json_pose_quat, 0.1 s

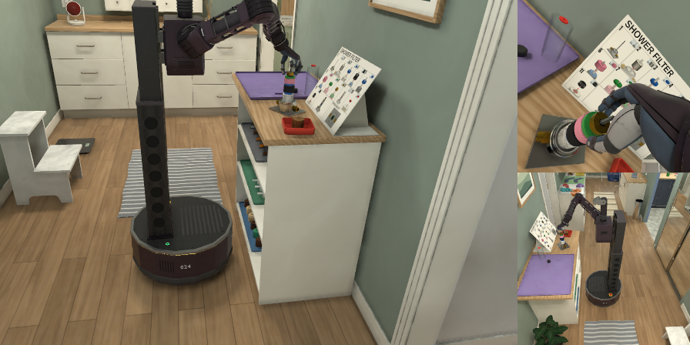R 486 -95 1035, -1 0 -100, 100 2 -1, 41, tips 12 12 104, 20 65 105, 5 65 105, -8 34 52, -18 33 47. Base. Camera -34 -1785 1463, 21 86 -46, 98 -21 5
{"arm": {"position": [0.486, -0.095, 1.035], "rotation": [0.004, -0.700, -0.714, 0.006], "gripper": 0.041, "thumb": [0.012, 0.012, 0.104], "index": [0.020, 0.065, 0.105], "middle": [0.005, 0.065, 0.105], "ring": [-0.008, 0.034, 0.052], "little": [-0.018, 0.033, 0.047]}, "base": [0.000, 0.000, 0.000]}

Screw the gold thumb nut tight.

{"arm": {"position": [0.486, -0.095, 1.037], "rotation": [-0.001, -0.518, -0.855, 0.002], "gripper": 0.040, "index": [0.020, 0.066, 0.105], "ring": [-0.008, 0.034, 0.054], "little": [-0.017, 0.033, 0.048]}}
